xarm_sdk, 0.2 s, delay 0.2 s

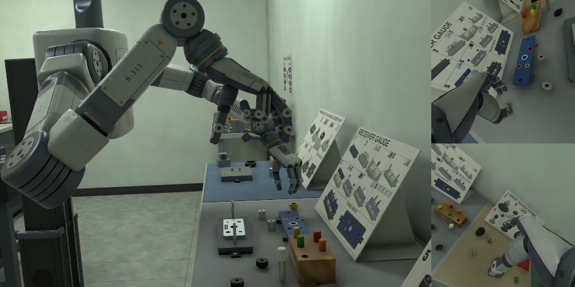R 432 -442 355, 0 0 -100, 100 0 0, 96, tips 15 -12 123, 23 106 124, 6 106 125, -10 40 66, -21 39 59. L 573 211 81, 0 0 -100, -64 76 0, 40, tips 15 -20 124, 24 -74 125, 6 -74 125, -10 -40 66, -22 -39 59. Base. Camera 394 -1227 475, -3 99 -16, 100 2 -5
right.set_servo_cartesian([432.0, -441.8, 355.1, 180.0, 0.0, 90.0])
right.set_gripper_position(850)
right.move_thumb(15.0, -12.3, 123.0)
right.move_index(23.3, 105.5, 124.3)
right.move_middle(5.9, 106.3, 125.3)
right.move_ring(-9.7, 40.2, 66.4)
right.move_little(-21.4, 38.9, 59.5)
left.set_servo_cartesian([573.0, 211.4, 80.9, -180.0, -0.1, -139.9])
left.set_gripper_position(350)
left.move_thumb(15.1, -19.6, 124.5)
left.move_index(24.1, -74.0, 125.2)
left.move_middle(6.2, -74.3, 125.2)
left.move_ring(-9.6, -39.9, 65.8)
left.move_little(-21.7, -39.2, 59.4)
base.move(0.0, 0.0, 0.0)

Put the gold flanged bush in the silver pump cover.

right.set_servo_cartesian([432.1, -442.0, 354.9, 180.0, 0.0, 90.0])
right.move_thumb(14.9, -12.0, 123.1)
right.move_index(22.6, 105.7, 124.2)
right.move_middle(5.5, 106.3, 125.3)
right.move_ring(-9.7, 40.3, 66.3)
right.move_little(-20.9, 39.2, 60.1)
left.set_servo_cartesian([591.2, 234.4, 52.4, -180.0, 0.0, -140.0])
left.set_gripper_position(379)
left.move_thumb(15.2, -18.0, 124.4)
left.move_index(24.0, -74.9, 125.1)
left.move_middle(6.2, -75.2, 125.2)
left.move_ring(-9.6, -39.9, 65.9)
left.move_little(-21.5, -39.2, 59.5)
base.move(0.0, 0.1, 0.0)
